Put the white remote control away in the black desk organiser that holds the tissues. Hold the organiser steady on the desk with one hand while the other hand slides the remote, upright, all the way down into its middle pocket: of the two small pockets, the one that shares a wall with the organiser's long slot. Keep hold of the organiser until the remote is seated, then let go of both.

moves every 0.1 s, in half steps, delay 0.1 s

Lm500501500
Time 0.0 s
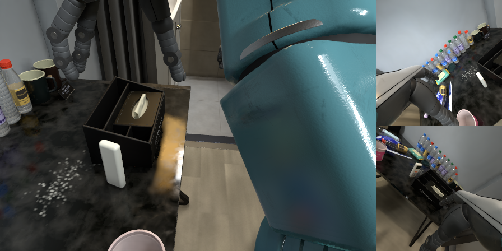C537 R539571417500600500400500505096t515488623i521606624m504606625e601575448 L483532320500600500600500495096t515512623i521394624m504394625e522529263

L500502503500502500500t500494501i500506501m500506500
L500504506499504501500t500489501i500511501m500512500
L501510511499508504500t500489501i500512501m500512500e498498493
L499516518497512506500t500487500i500512500m500512500e501496487
L500520524499518507500t500488500i500511500m500512500e499496483
L501526531498522509500t500488500i500511500m500512500e498500487
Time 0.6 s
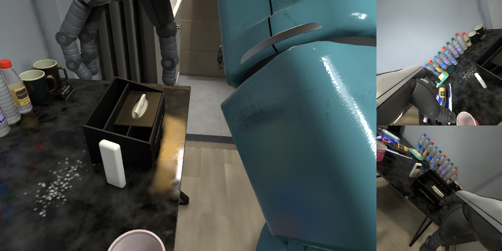C537 R539571417500600500400500505096t515488623i521606624m504606625e601575448 L482534322497600499599502489077t515500624i521408626m504407625e522528262

L500532535496524510500t500487500i500511500m500512500e498502487
L499534540496528513500t500488500i500512500m500512500e497502492
L499534543496530513500t500490500i500512500m500511500e498502490
L499538543496530513500t500492500i500506500m500505500e496508499
L499538543496530513500t500498500i500504500m500504500e493516502
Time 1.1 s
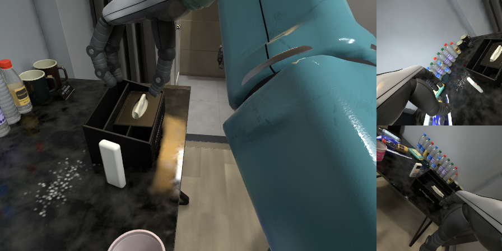C537 R539571416500600500400500505096t515488623i521606624m504606625e601575448 L482543332487599497593511466041t515482624i521426626m504425625e522529259

L498538541496532513500t500497500
L496538543496532513500t500498499i500504499
L498540541496530513500t500491498i500507498m500504499
L498540541496530513500t500499500i500499500m500501500
L496540540496530513500i500497501
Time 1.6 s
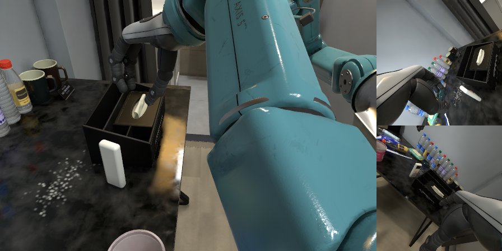C537 R539571417500600500400500505096t515488623i521606624m504606625e601575448 L481553343474597498578520441030t515476624i521432625m504430625e519535260

L496542537495530514500i500496501
L496544537495530514500m500499500
L496542537496532513500
L495542538496532513500
L496542537496530513500
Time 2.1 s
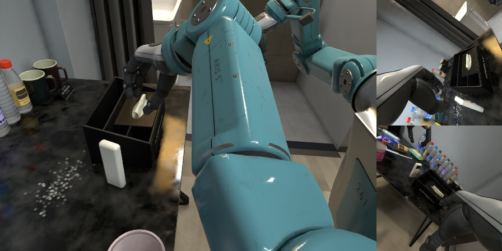C537 R539571417500600500400500505096t515488623i521606624m504606625e601575448 L480564354462593503555525421031t515476624i521430625m504430625e517543262

L497544536496530513500
L494546533496530513500e498526509
L493546531495530514500e499524507
L493546531495532514500e499526510
L493548531496532513500e499530513
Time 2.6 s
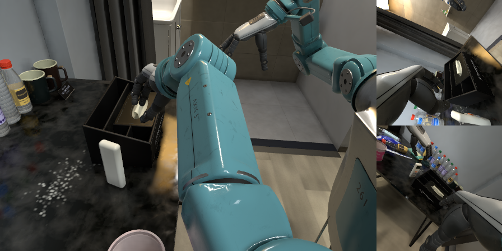C537 R539571417500600500400500505096t515488623i521606624m504606625e601575448 L478575363453588511528526408032t515476624i521430625m504430625e517551265

L491548530496530513500e501528511
L491548527496530513500
L490546523496528513500
L489542517498526511500
L491538513498522509500
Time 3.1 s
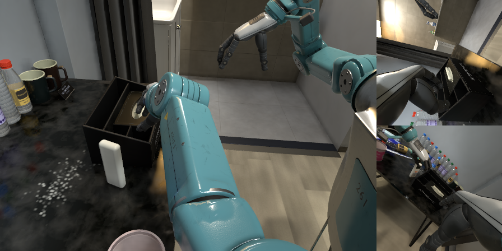C537 R539571417500600500400500505096t515488623i521606624m504606625e601575448 L476587371448583521500524403032t515476624i521430625m504430625e517558268

L492532509496518507500
L495524506497514506500
L497516503499510504500
L499508501
hold
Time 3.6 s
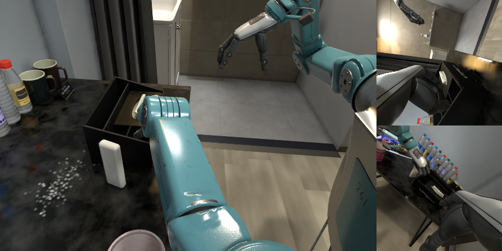C537 R539571417500600500400500505096t515488623i521606624m504606625e601575448 L474595374446579528481521404032t515476624i521430625m504430625e517563270

hold
Lt500499500
L499504499
L497510497t501491498i500506499m500503499
L494518497t500498500i500502500m500502500
L493522499t500495499i500503499
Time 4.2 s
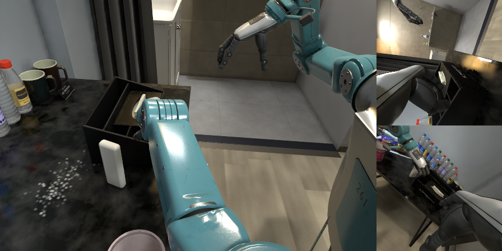C537 R539571417500600500400500505096t515488623i521606624m504606625e601575448 L473597374446579528481521404029t515474624i521431625m504430625e518564270

L494524500t501485496i500509498m500505499
L494524500t500501500i500501500m499500500
L494524500t500493498i500506499m500503499
L493524499t499509503i500496502m500499501
L493524499i500497501
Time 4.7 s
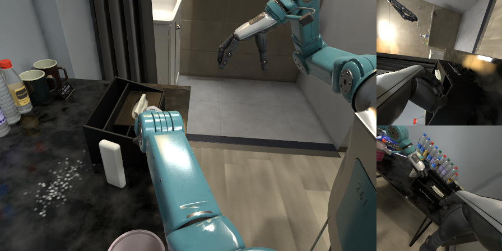C537 R539571417500600500400500505096t515488623i521606624m504606625e601575448 L472603374446579528481521404017t516467623i521437624m504434625e518567271

L493522499
L496518499
L497514500
hold
hold
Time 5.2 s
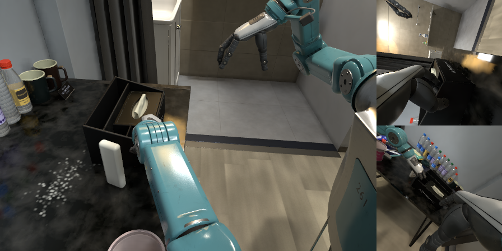C537 R539571417500600500400500505096t515488623i521606624m504606625e601575448 L470608374446579528481521404024t515472625i521434625m504433625e519571272

hold
Lt500493500i500505500m500505500
hold
Li500505500m500505500
Lt500494500i500505500m500505500
Lt500495500i500505500m500505500
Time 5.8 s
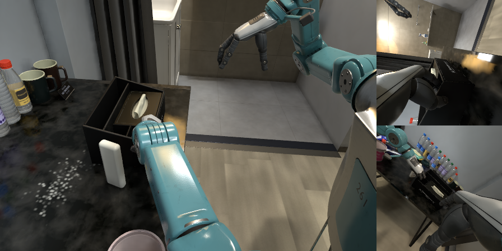C537 R539571417500600500400500505096t515488623i521606624m504606625e601575448 L470608374446579528481521404013t515466625i521438625m504438625e519571272

Lt500495500i500505500m500505500
Lt500494500i500505500m500505500
Lt500498499i500501499m500501499
Lt501492497i500504498m500502498
Lt501486495i499508497m500504498
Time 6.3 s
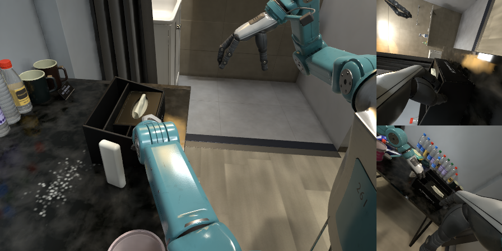C537 R539571417500600500400500505096t515488623i521606624m504606625e601575448 L470608374446579528481521404005t515462626i521443626m504443626e519571272

Lt502483493i499511496m500506497
hold
Li499511496
Lm501506498
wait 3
R497500500
R493500502497498500500
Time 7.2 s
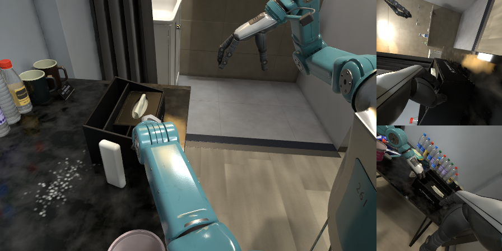C537 R539571417500600500400500505096t515488623i521606624m504606625e601575448 L470608374446579528481521404003t515461624i520444625m504443625e519571272

R486500503493498502500e491510498
R480502504490496502500e483516495
R473502503490494502500e477518495
R468504503489494501500e474516495
R460504502487492502500e470516494
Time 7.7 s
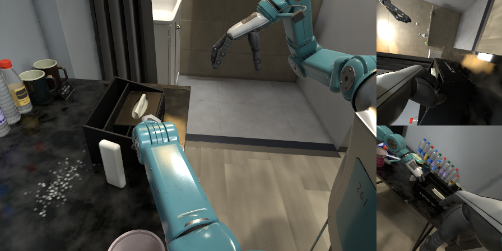C537 R534571417499600493400499502096t515488623i521606624m504606625e598578447 L470608374446579528481521404003t515461624i520444625m504443625e519571272

R455504499487490502500e466518493
R449504497487488502500e459516492
R443504494487488502500e454516491
R437504489489486503500e449512488
R433504485492486503500e444506487
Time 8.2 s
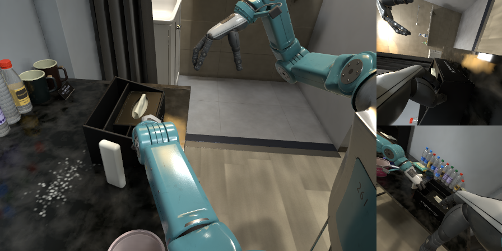C537 R520572416500598481400498491096t515488623i521606624m504606625e588581446 L470608374446579528481521404003t515461624i520444625m504443625e519571272

R431502480494484503500e441500487
R431502478497484503500e438492484
R431498475500484503500
R431496472503484503500e443482483
R434496472506486503500e447476484
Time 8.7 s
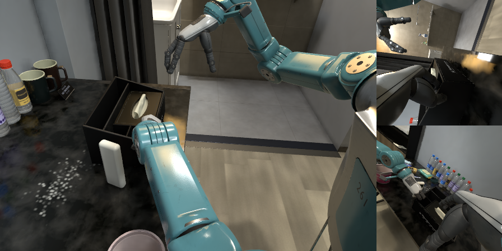C537 R502572410502598478403496476096t515488623i521606624m504606625e572580442 L470608374446579528481521404003t515461624i520444625m504443625e519571272

R439494474509488502500e451472485
R445492477511490502500e457468485
R451490480513490504500e461466486
R457488482511492502500e468468487
R463490487511494502500e473468488
